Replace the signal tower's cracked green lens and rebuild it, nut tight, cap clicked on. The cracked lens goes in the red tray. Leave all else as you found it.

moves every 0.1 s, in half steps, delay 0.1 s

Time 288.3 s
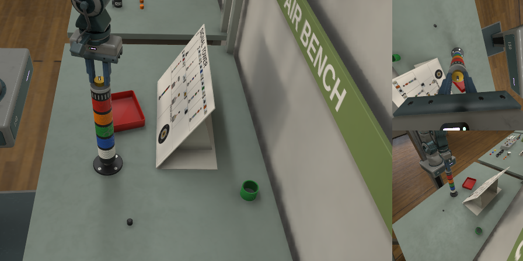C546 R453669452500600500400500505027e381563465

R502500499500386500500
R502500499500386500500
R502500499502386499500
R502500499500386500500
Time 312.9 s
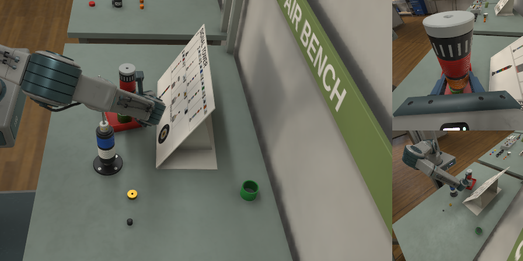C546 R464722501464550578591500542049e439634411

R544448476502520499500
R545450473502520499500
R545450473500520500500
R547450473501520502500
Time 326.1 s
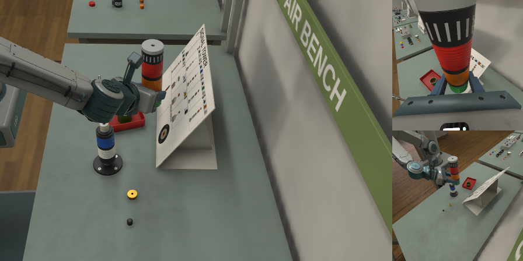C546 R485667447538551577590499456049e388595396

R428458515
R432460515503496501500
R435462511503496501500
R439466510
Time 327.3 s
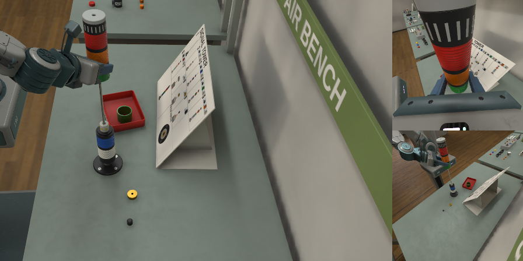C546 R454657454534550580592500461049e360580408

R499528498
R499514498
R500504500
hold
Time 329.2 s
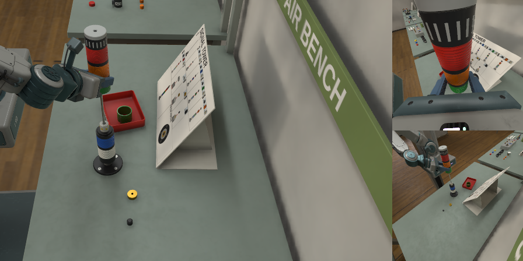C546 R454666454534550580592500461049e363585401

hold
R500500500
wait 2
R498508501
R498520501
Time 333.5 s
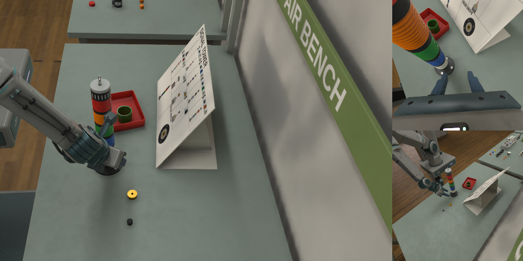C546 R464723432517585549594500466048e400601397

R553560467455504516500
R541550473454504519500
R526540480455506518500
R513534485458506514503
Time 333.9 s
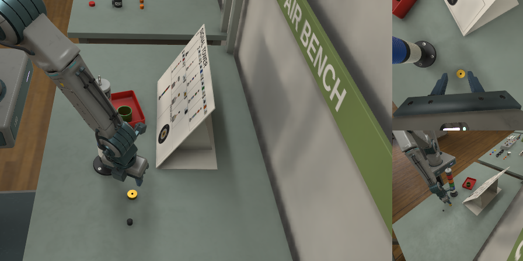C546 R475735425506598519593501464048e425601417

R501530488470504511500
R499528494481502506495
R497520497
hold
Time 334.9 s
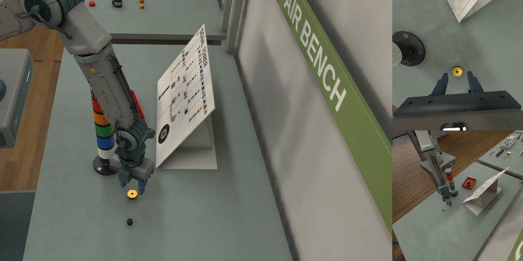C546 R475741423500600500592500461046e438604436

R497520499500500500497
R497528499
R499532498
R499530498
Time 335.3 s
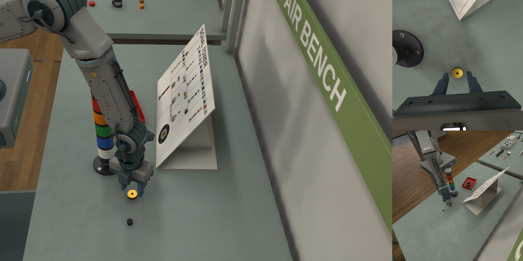C546 R475745423500600500592500461043e440607436

R499522498
R500510500
R500504500
hold
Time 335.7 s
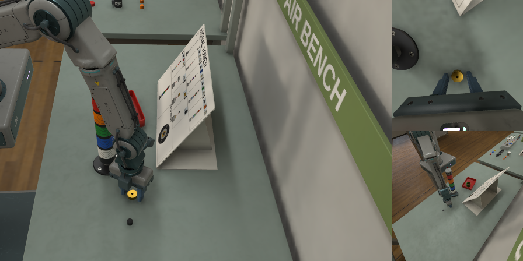C546 R475750423500600500592500461043e442610435

R500500500500500500460
R500500500500500500460
R500500500500500500473
hold
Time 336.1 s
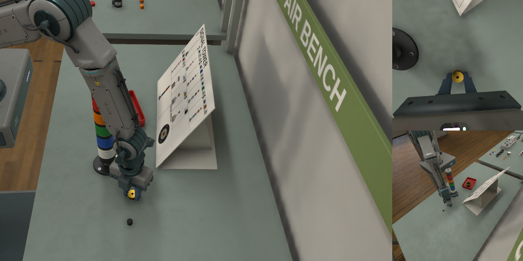C546 R475750423500600500592500461027e442611435

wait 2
R498484501
R499464503
R497440503500496500500
R494422507500492500500
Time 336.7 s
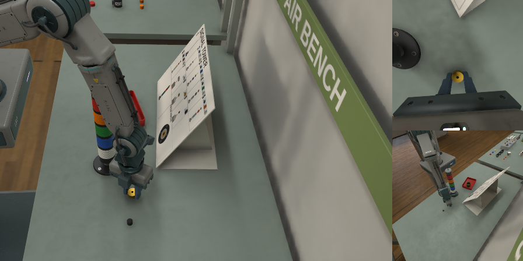C546 R475746423500600500592500461026e440608435

R491408509500486500500e455430522
R486402513501482502500
R486400517501476502500
R486400517500474500500
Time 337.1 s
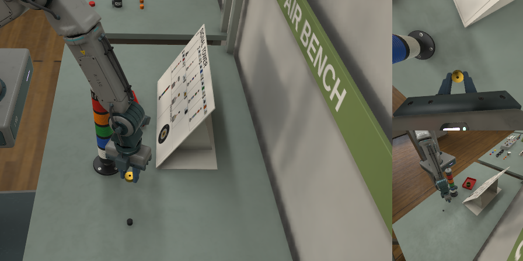C546 R473728425500600500595500470026e431593439

R486398517500470500500
R488398516501468502500
R487398519501464502500
R484398523500462500500
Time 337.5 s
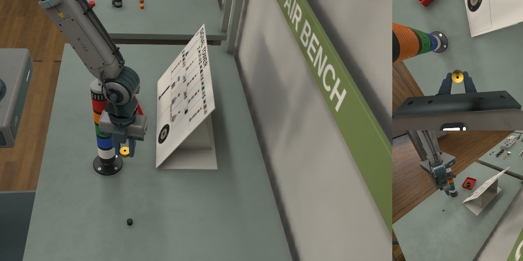C546 R470706429500600500600500491026e416580443

R481396526500456500500
R480398529500448500500
R478402529501440502500
R474406531501436502500
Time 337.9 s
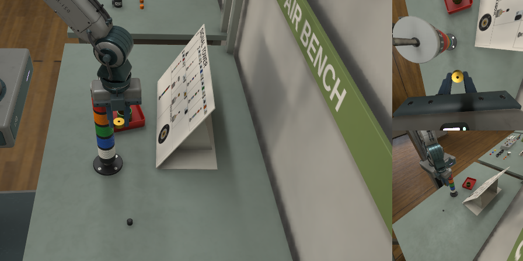C546 R467684434500600500597500524026e400570448

R473416538500436500500
R471430543500436500500
R469442542501440502500
R470452540501446502500
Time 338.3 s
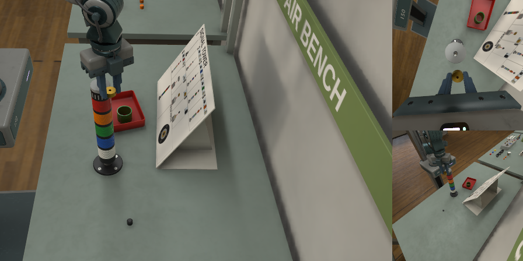C546 R461666442500600499575500566026e385564455

R471466539500454500500
R474482536500460500500
R482502523501474502500
R491514510501488502500
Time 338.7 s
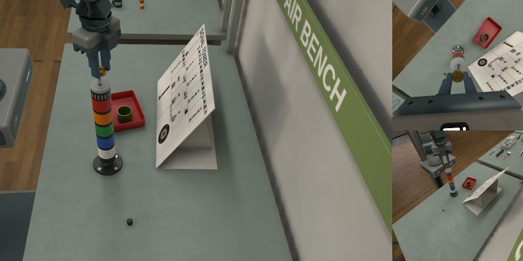C546 R455659451500600499548500588026e376562461

R496512502500496500500
R498504501
hold
R502500499
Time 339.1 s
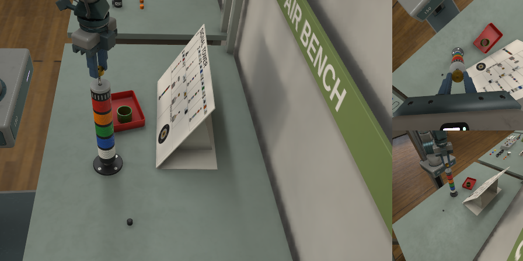C546 R453661452500600499542501591026e376562462

hold
hold
hold
R502500499
R503504497
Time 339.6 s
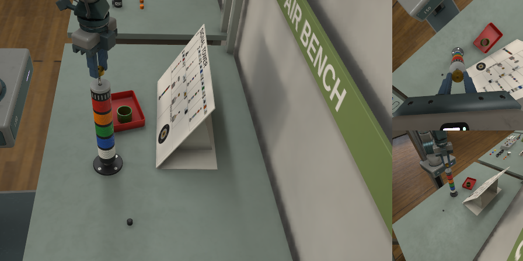C546 R454661452500600499543501590026e376562462

R503508497
R501510497
R500510500
R498512501
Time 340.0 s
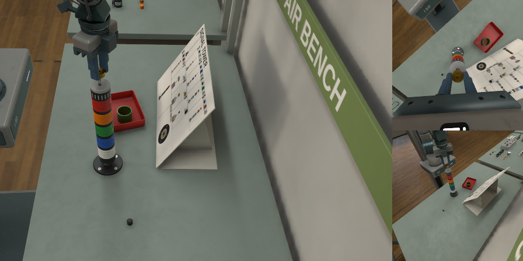C546 R454662451500600499543501590026e377562461

R498512501
R500512500
R502510499
R500510500
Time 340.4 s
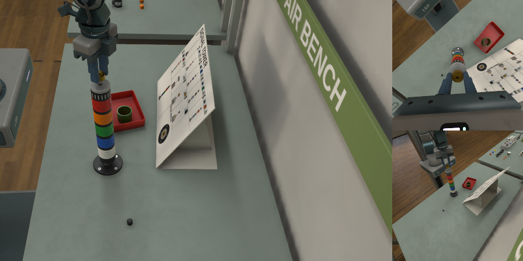C546 R454665452500600499543501590026e378562460

R500510500
R500510500
R500510500
R499510498
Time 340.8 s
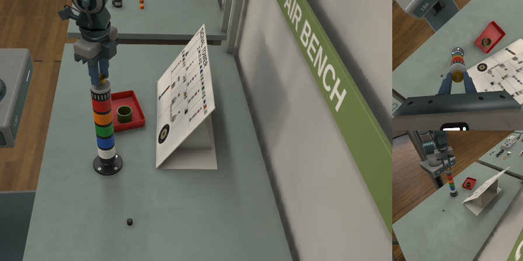C546 R454667452500600499543501590026e379563460

R499508498
R501506497
R501504497
hold
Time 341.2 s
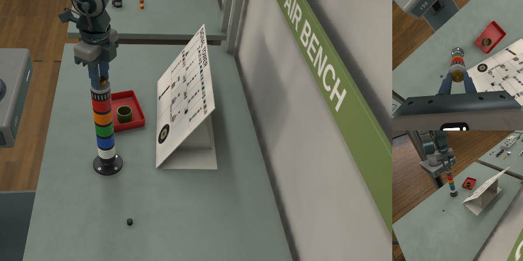C546 R454669452500600500543500590027e380563459

hold
R501504497500542500500
R501504497500584500500
R501504497500606500500
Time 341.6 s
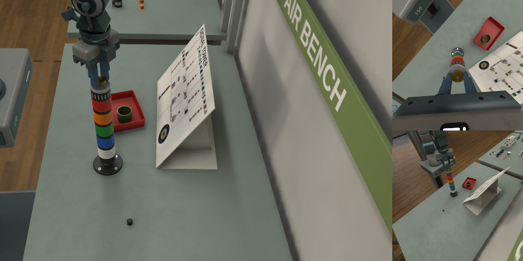C546 R454669452500600500560500580026e380563459

R501504497500612500500
R501504497500614500500
R502506499500616500500
R502506499500616500500
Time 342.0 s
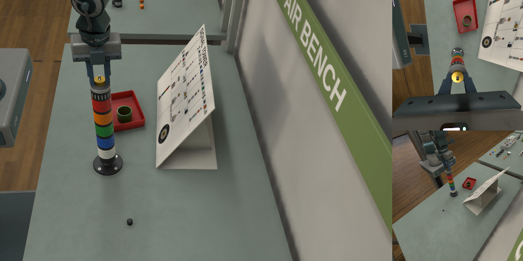C546 R453669452500600500599500513026e380563460

R504506498500616500500
R504506498500614500500
R504506498500614500500
R504506498500616500500
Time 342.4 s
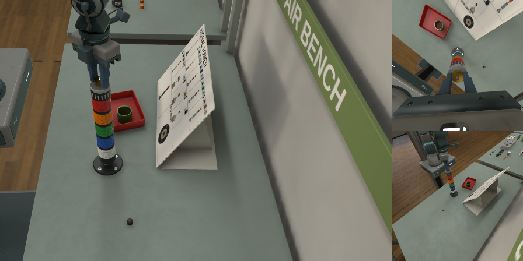C546 R453669452500600500576500435026e380563460

R504506500500616500500
R504506498500616500500
R505504498500614500500
R505504498500614500500
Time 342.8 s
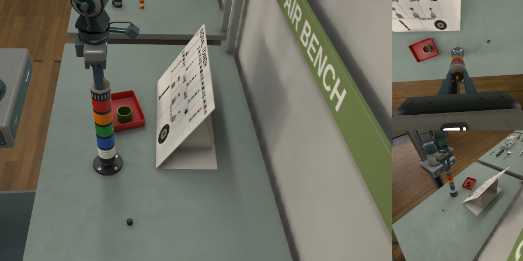C546 R453669452500600500502500400026e380563461

R505504498500616500500
R505504498499616498500
R505504496499616498500
R505504496500616500500
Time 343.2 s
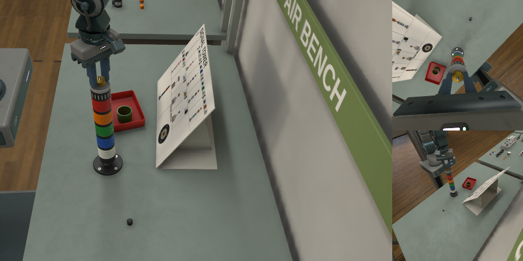C546 R453669452500600500428500431026e380563461

R505504496500614500500
R505504496499614498500
R502504495498616501500
R502504495500616500500
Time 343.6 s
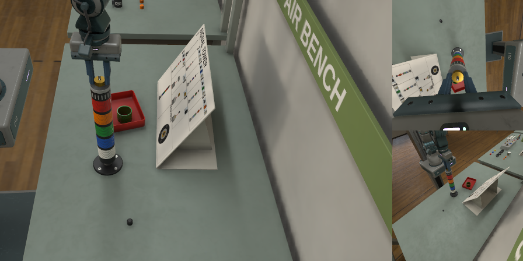C546 R453669453500600501400500507026e380563462

R502504495500616500500
R503504497498616501500
R503504497498614501500
R503504497500610500500
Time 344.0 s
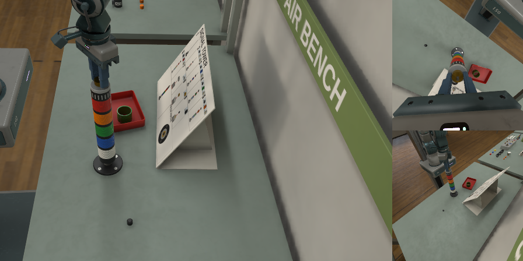C546 R454669452500600500438500579027e380563462

R502504495500600500500
R502504495500564500500
hold
hold
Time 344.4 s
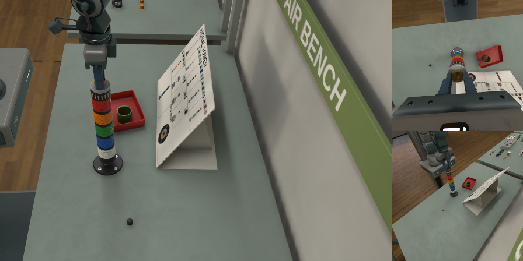C546 R454669452500600500491500600026e381563462

hold
R501500497
hold
hold
hold
R500500500
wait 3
R501502497500480500515
R501504497500454500511
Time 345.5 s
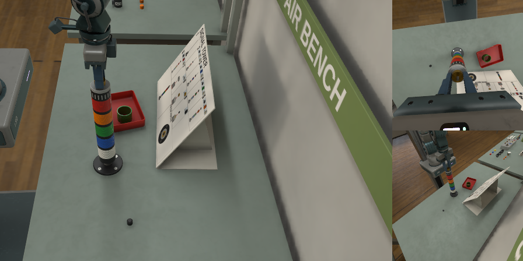C546 R454669452500600500491500600026e380563462

R501504497500424500500
R502502499500400500500
R500500500500388500500
R500500500500386500500
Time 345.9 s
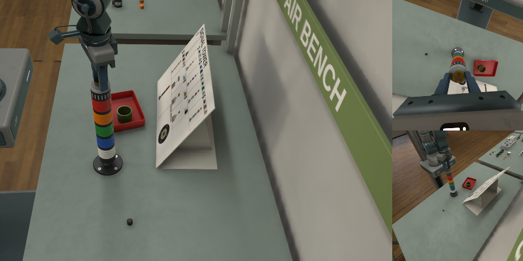C546 R454669452500600500443500582037e381563462

R500500500500388500500
R500500500500388500500
R500498500500386500500
R500498500500386500500
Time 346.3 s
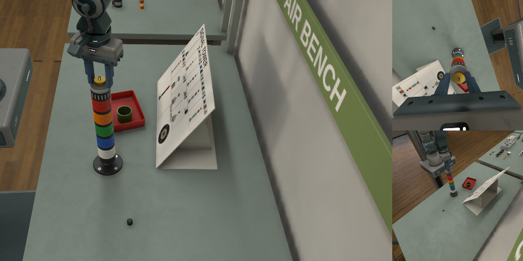C546 R454669452500600500401500514037e381563462

R499498498500386500500
R499500498500386500500
R500500500500386500500
R500500500500386500500
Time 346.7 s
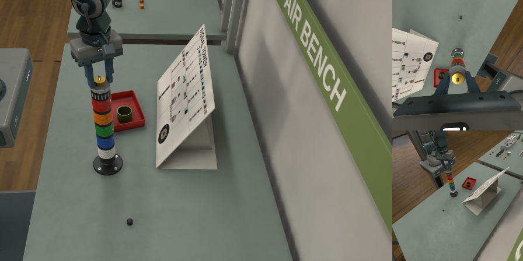C546 R454669452500600500424500436037e381563462

R499500498500386500500
R500500500500386500500
R498500501500388500500
R500500500500388500500
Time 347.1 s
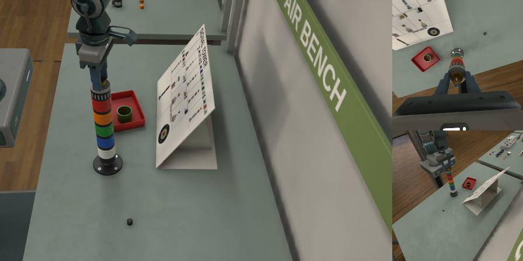C546 R454669452500600500497500400037e380563461

R500500500500386500500
R500500500500386500500
R500500500500386500500
R500500500500386500500
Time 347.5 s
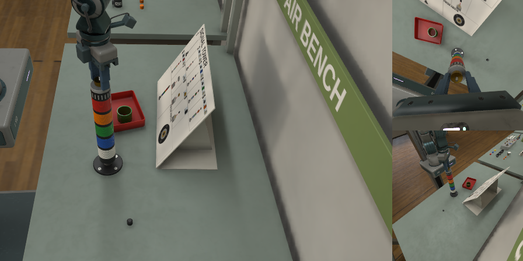C546 R453669451500600500572501430037e380563461

R500500500500386500500
R500500500500386500500
R500498500499388498500
R500498500499388498500
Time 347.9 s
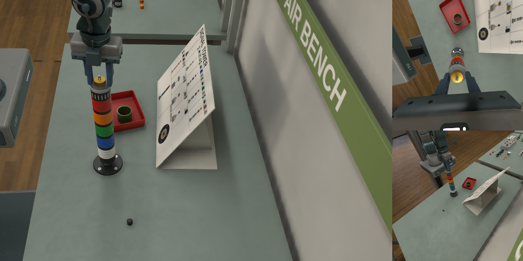C546 R454669451499600500600501506037e381563461

R500498500500386500500
R500500500500390500500
R500500500500412500500
R500500500500444500462
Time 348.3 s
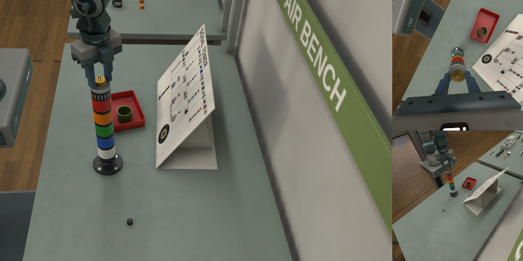C546 R454669451500600500563500577037e380563460

R502500499500508500500
R501502497500570500500
R501500497500602500500
R502500499500612500500
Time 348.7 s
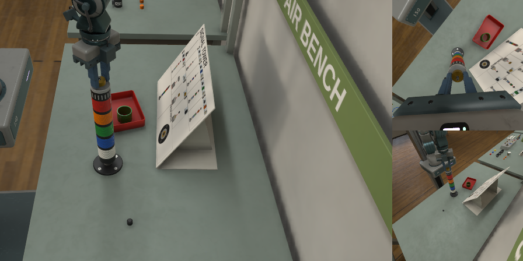C546 R454669452500600500563500578027e380563461

R502502499500616500500
R502502499500616500500
R502502499500616500500
R503500501500614500500
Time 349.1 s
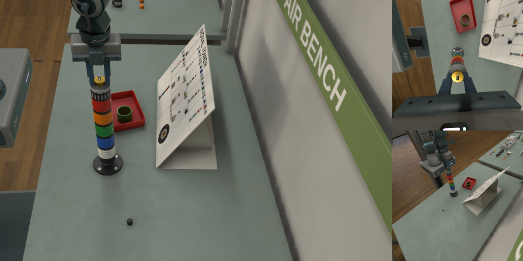C546 R453669451500600500600500507026e380563461

R504500500500614500500
R504500500500616500500
R504502500500616500500
R506502499500616500500
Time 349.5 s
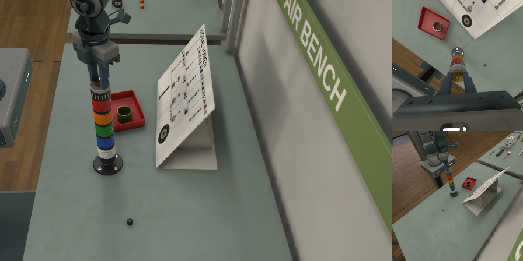C546 R453669452500600500572500431026e380563461

R505502498500616500500
R505502498500614500500
R507502497500614500500
R507502497499616498500
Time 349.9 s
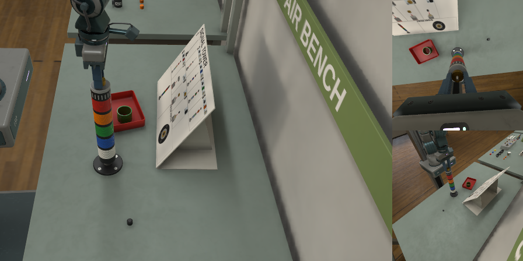C546 R453669452499600500497500400026e380563462

R506502495499616498500
R506502495499616498500
R505502496499616498500
R504502494497616499500
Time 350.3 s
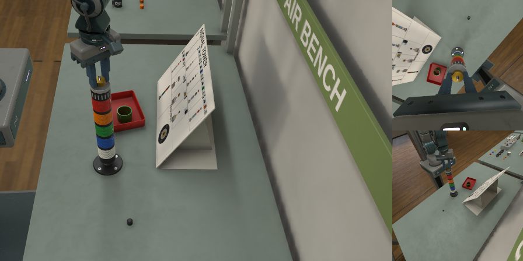C546 R453669453500600501424500435026e380563462

R504502494498616501500
R504502494500616500500
R502502495500614500500
R502502495498614501500
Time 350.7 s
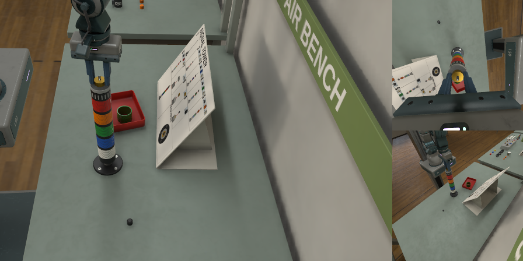C546 R454669453500600501401500513026e381563462

R502502495498616501500
R502502495498616501500
R502502495498610501500
R500502496500600500500
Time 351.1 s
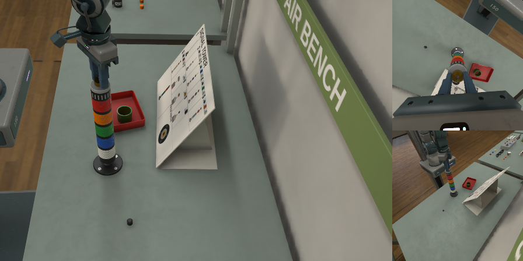C546 R454669452500600500443500582026e381563463

R500502496500564500500
hold
hold
hold
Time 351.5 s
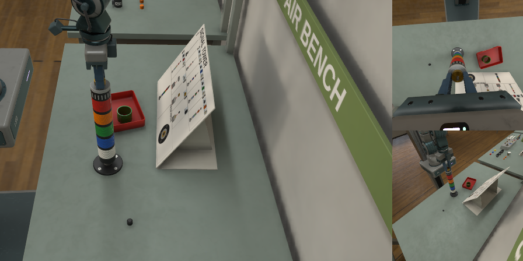C546 R454669452500600500487500599026e381563463

R500500500
hold
hold
hold
R501502497500458500515
